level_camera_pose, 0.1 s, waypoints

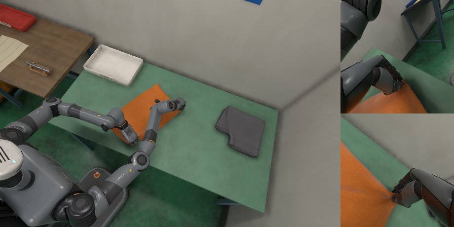R 140 1116 594, 19 98 2, 66 -14 73, 0, tips 16 35 124, 24 51 125, 6 52 124, -13 47 121. L -153 1115 337, 7 100 -6, -72 9 69, 1, tips 18 -33 124, 24 -51 125, 6 -50 124, -13 -48 121. Base. Camera 1162, 7 90 44, 100 -8 0
R535779398519598502566486573000t500500500i500500500m500500500r500500500 L462779334507600494428509569001t500500500i500500500m500500500r500500500 B500500500

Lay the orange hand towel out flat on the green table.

R537782397512599504569489572000t504531486i498483492m500492496 L464782332505600495428507569000t503469488i499519492m500507496r500499500 B499500500
